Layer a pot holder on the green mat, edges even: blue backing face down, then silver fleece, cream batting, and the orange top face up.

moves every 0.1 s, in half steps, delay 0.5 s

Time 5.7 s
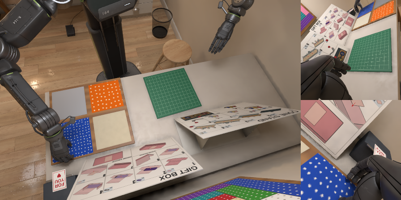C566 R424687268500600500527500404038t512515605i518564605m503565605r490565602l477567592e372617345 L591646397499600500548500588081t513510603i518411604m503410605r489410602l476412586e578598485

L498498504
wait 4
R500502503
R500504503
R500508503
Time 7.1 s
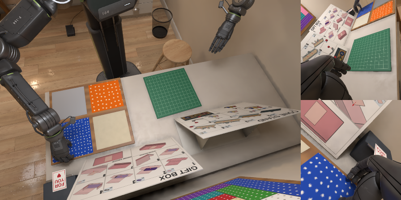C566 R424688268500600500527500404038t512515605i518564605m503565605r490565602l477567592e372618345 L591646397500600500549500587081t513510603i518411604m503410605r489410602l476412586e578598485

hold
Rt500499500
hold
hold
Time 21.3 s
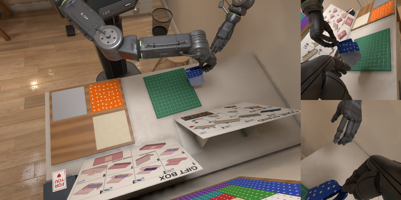C566 R568644359500600500595500532000t512540603i517535603m503540605r490538602l477540592e473607351 L591646397499600500549500587081t513510603i518411604m503410605r489410602l476412586e578597485

hold
hold
hold
hold
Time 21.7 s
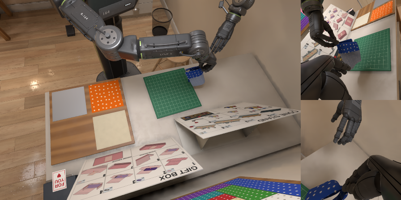C566 R568644359500600500595500531000t512540603i517535603m503540605r490538602l477540592e473607351 L591646397499600500549500587081t513510603i518411604m503410605r489410602l476412586e578597485

hold
hold
hold
hold
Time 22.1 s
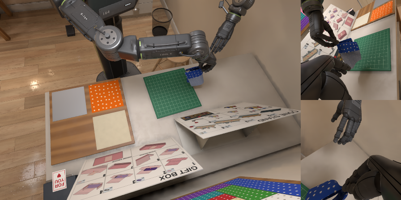C566 R568644359500600500595500532000t512540603i517535603m503540605r490538602l477540592e472607351 L591646397499600500549500587081t513510603i518411604m503410605r489410602l476412586e578597485

hold
hold
hold
hold
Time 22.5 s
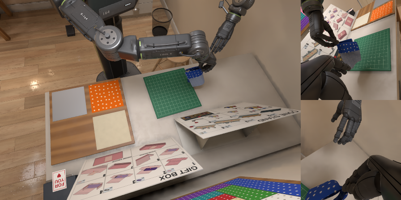C566 R568644359500600500595500532000t512540603i517535603m503540605r490538602l477540592e472607351 L591646397499600500549500587081t513510603i518411604m503410605r489410602l476412586e578597485

hold
hold
hold
hold
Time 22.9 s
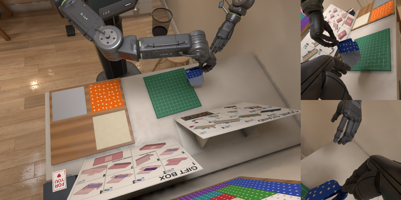C566 R568644359500600500595500532000t512540603i517535603m503540605r490538602l477540592e472607351 L591646397499600500549500587081t513510603i518411604m503410605r489410602l476412586e578597485

hold
hold
hold
hold
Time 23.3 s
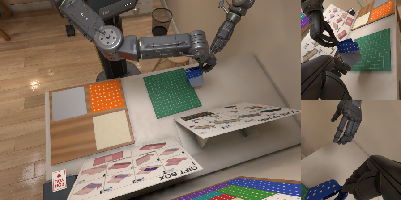C566 R568644359500600500595500532000t512540603i517535603m503540605r490538602l477540592e472607351 L591646397499600500549500587081t513510603i518411604m503410605r489410602l476412586e578597485

hold
hold
R492494499500506500500
R488488497500510500500e489484486
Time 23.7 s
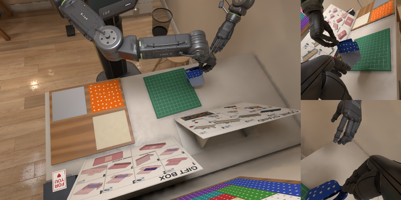C566 R568644359500600500595500532000t512540603i517535603m503540605r490538602l477540592e472607351 L591646397499600500549500587081t513510603i518411604m503410605r489410602l476412586e578597485

R482484494500516500500 Le500502497
R477482490500520500500
R476478489502522499500
R473480488500524500500
R473478488500526500500
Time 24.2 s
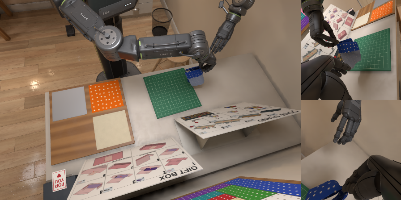C566 R568643359500600500595500530000t512540603i517535603m503540605r490538602l477540592e472607351 L591646397499600500549500587081t513510603i518411604m503410605r489410602l476412586e578597485

R473478486500528500500
R472474487500530500500
R469474487500530500500
R468472485500532500500
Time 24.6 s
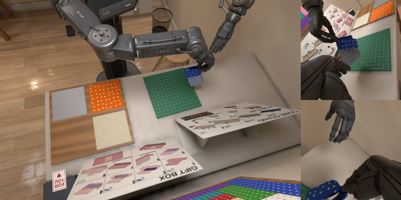C566 R565641357500600500598500520000t512540603i517535603m503540605r490538602l477540592e469603347 L591646397499600500549500587081t513510603i518411604m503410605r489410602l476412586e578598485

R466470483500532500500e475470484
R465470482500534500500
R466470483500534500500
R466470483500536500500
